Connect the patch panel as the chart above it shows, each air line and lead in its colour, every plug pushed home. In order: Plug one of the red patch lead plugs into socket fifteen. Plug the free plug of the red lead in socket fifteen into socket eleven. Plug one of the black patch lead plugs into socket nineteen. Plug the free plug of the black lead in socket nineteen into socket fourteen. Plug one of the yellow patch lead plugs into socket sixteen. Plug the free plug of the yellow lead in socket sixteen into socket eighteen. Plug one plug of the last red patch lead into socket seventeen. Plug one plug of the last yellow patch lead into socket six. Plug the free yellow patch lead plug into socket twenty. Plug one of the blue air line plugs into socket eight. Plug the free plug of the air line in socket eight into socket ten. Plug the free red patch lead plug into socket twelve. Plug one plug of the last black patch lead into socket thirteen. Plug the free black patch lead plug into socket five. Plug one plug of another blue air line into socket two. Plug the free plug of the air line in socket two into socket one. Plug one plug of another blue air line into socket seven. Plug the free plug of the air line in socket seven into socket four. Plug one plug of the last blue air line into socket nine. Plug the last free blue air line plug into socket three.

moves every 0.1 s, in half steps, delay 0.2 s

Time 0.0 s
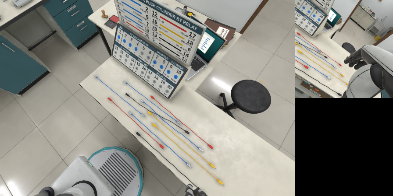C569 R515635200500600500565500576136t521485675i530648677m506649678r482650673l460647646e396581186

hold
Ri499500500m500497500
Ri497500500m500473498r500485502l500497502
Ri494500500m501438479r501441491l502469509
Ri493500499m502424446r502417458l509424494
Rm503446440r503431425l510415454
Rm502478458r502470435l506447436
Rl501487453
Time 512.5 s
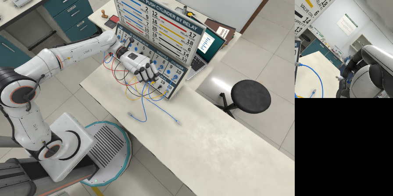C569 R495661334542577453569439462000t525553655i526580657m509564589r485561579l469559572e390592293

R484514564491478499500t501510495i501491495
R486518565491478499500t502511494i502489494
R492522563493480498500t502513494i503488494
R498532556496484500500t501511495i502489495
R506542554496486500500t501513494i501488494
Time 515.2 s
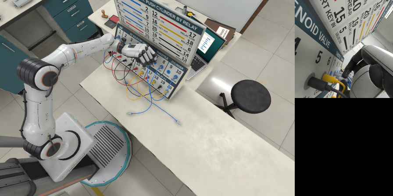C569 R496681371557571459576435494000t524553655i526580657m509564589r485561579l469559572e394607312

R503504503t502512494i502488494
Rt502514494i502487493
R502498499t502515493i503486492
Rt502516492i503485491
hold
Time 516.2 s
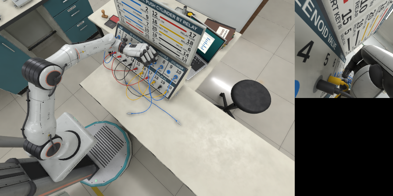C569 R498683373558570459575435494000t524553655i526579657m509564589r485561579l469559572e394609314

R503500501
R503500501
R503500501
R503500501
R503500501
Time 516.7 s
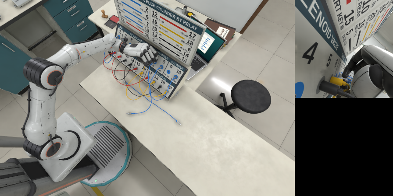C569 R498683373558570459575435494000t524553655i526579657m509564589r485561579l469559572e395610314

R503502501
hold
hold
hold
hold
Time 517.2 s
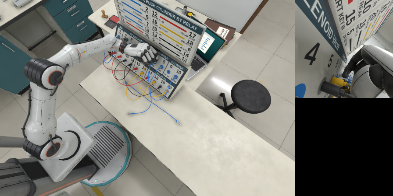C569 R499684374558570459575435494000t524554655i526580657m509564589r485561579l469559572e395610315

R501500502
R500500504
R500500506
R500500506
R500500506
R500502506
R502502506
R502502506
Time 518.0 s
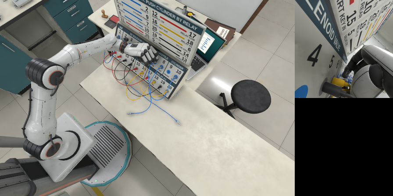C569 R499684374558570459575435494000t523554655i526580657m509564589r485561579l469559572e395611315

R502502506
R502504506
R503504507
hold
R503506507
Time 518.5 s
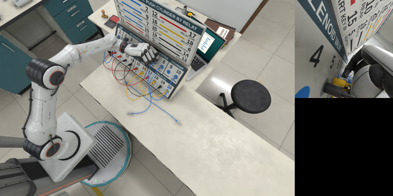C569 R499684374558570459575434494000t522554655i526580657m509564589r485561579l469559572e396612316

hold
R503508507
hold
R502506506
R502506506
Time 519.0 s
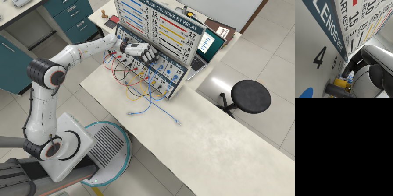C569 R499685375558570459575434494000t522554655i526580657m509564589r485561579l469559572e396612316

R502508506
R503508507
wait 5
R501506504
R501504502
R500502500
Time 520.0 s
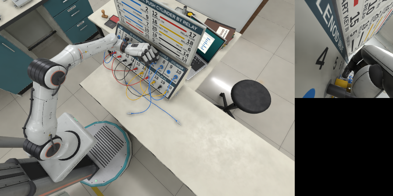C569 R500685375558570459575434494000t521554655i526580657m509564589r485561579l469559572e396613316

R497500499
R497500497
R497498497
hold
R497498497
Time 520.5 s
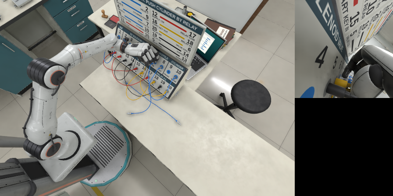C569 R499685375558570459575434494000t522554655i526580657m509564589r485561579l469559572e396612316

hold
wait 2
Rt504522488i504479487m500500501r500500501l500500501
Rt503510494i502490493m500498507r500500504l500500504
Rt502497499i500503498m500498514r500497510l501498507
Rt501492500i498507499m500500511r500497511l501497506
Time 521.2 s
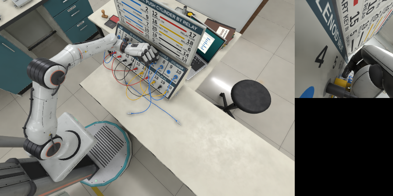C569 R499685375558570459575434494000t523554655i526580657m509564589r485561580l468560573e396612316

Rt501492500i499508500m500500509r500498508l501498504
R499498498t501493501i499506501m500500503r500498504l500500502
Ri500501500m499500502r500500503l500500502
Rt499500500i500499500m499500501r500500502l500500502
Rt500502500m500500501l501500502
